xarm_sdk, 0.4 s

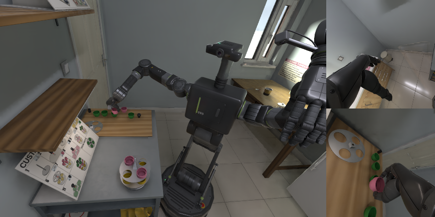R 231 -628 124, -34 -6 -94, 18 -98 0, 28, tips 15 16 124, 15 74 125, 6 44 65, -10 41 58, -21 40 52. L 420 243 580, 0 0 -100, -100 0 0, 96, tips 15 12 123, 21 -106 124, 4 -106 125, -13 -107 122, -28 -104 102. Base. Camera 823 132 783, -72 -42 -56, -55 83 9
right.set_servo_cartesian([230.9, -628.4, 123.7, 180.0, 20.1, 10.1])
right.set_gripper_position(245)
right.move_thumb(15.1, 16.2, 124.3)
right.move_index(14.8, 74.3, 125.4)
right.move_middle(6.5, 43.5, 64.8)
right.move_ring(-9.6, 40.9, 57.8)
right.move_little(-21.0, 39.7, 52.3)
left.set_servo_cartesian([419.6, 243.0, 580.0, -179.8, 0.3, -90.1])
left.set_gripper_position(850)
left.move_thumb(15.0, 12.0, 123.1)
left.move_index(21.1, -105.7, 124.2)
left.move_middle(4.0, -106.2, 125.3)
left.move_ring(-12.5, -106.9, 121.5)
left.move_little(-28.1, -104.4, 102.2)
base.move(0.0, 0.0, 0.0)

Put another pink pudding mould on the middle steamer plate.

right.set_servo_cartesian([294.2, -545.2, 134.7, 180.1, 20.1, 10.2])
right.set_gripper_position(114)
right.move_thumb(15.9, 26.8, 123.1)
right.move_index(16.0, 64.5, 124.2)
right.move_middle(6.5, 44.5, 62.4)
right.move_ring(-10.6, 42.0, 56.7)
right.move_little(-21.0, 40.8, 51.1)
left.set_servo_cartesian([419.4, 243.4, 580.0, -179.8, 0.2, -90.1])
base.move(0.2, 0.1, 0.0)
